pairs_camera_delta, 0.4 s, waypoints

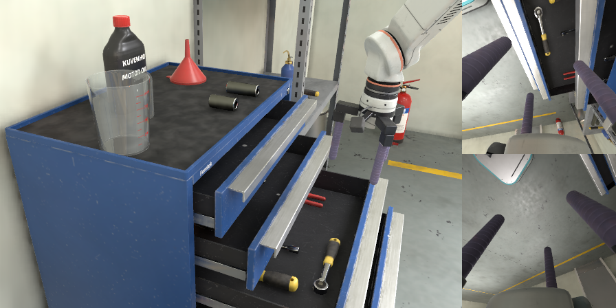R 642 -112 509, -2 90 44, -91 -19 36, 116. L 285 20 877, -7 88 47, -89 -27 38, 116. Camera 1329, 2 -89 -45

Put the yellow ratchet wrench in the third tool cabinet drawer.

R: position x=+0 y=+0 z=+0 rotation rx=+0.1 ry=+0.0 rz=+0.1 | L: position x=+2 y=-8 z=-10 rotation rx=+0.1 ry=+0.0 rz=-0.1
